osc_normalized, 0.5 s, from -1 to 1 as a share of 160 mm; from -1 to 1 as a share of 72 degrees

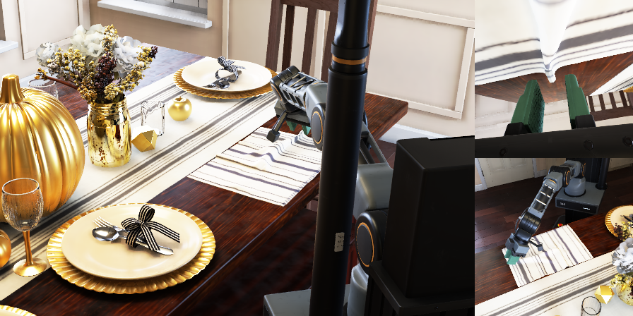R 789 -72 801, 48 -37 -79, 66 75 5, 28. Camera -1000 560 1620, 87 -23 -44, -24 -97 3

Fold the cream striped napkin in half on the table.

[-0.037, -0.004, 0.015, 0.049, -0.011, -0.088, 0.28]
